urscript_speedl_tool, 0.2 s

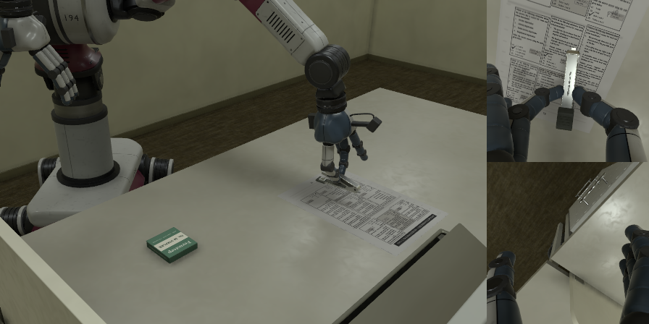R -405 320 907, 0 100 0, 100 0 0, 126, tips 0 -75 145, 23 74 147, 0 74 147, -23 74 147. L 206 498 921, 18 98 -2, -55 9 -83, 7, tips 0 13 143, 23 -86 142, 0 -11 146, -23 -79 145. Camera 1322, 0 46 89, 100 -1 0

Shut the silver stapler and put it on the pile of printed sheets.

speedl(in_tool([0.000, 0.000, 0.000, 0.00, 0.00, 0.00]), a=5) # right
rq_move(0) # right
set_thumb([0.000, 0.000, 0.000]) # right
set_index([0.000, 0.000, 0.000]) # right
set_middle([0.000, 0.000, 0.000]) # right
set_ring([0.000, 0.000, 0.000]) # right
speedl(in_tool([0.147, -0.086, 0.065, 0.07, 0.04, 0.01]), a=5) # left
rq_move(255) # left
set_thumb([0.000, 0.000, 0.000]) # left
set_index([0.000, 0.000, 0.000]) # left
set_middle([0.000, 0.000, 0.000]) # left
set_ring([0.000, 0.000, 0.000]) # left
